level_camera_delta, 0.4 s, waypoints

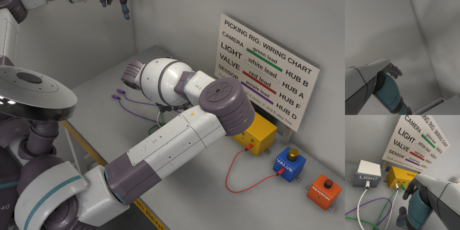R 8 1094 1015, 10 100 0, 99 -10 8, 12, tips 24 35 133, 26 81 135, 9 55 93. L -243 933 1465, 1 100 1, 66 0 -75, 119, tips 22 14 152, 30 -130 154, 6 -130 154. Base. Camera 1209, 0 74 67, 100 0 0

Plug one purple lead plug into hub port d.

R407501569502450497501t500500500i500500500m500500499 L500500500i500500500m500500500
